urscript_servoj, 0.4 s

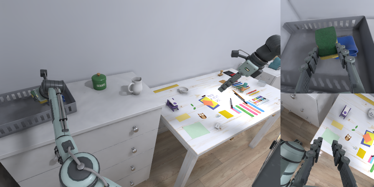R joints 150 61 -104 110 -62 96 -147, 450 -237 186, 39 13 -91, 32 -95 0, 28. L joints 108 44 -102 44 78 -51 -154, 850 531 83, 75 27 -60, 35 -94 1, 47. Torso joints 280. Camera 113 425 542, 71 -42 -57, -47 -88 6
servoj([2.6237, 1.0575, -1.8075, 1.9225, -1.0747, 1.6766, -2.5573]) # right
rq_move(193) # right
servoj([1.8907, 0.7613, -1.7746, 0.7650, 1.3653, -0.8876, -2.6917]) # left
rq_move(153) # left
set_torso([0.280])

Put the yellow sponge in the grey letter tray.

servoj([2.6256, 1.0554, -1.8059, 1.9183, -1.0728, 1.6795, -2.5582]) # right
servoj([1.9043, 0.7277, -1.8448, 0.8275, 1.3482, -0.8846, -2.5701]) # left
rq_move(155) # left
set_torso([0.278])
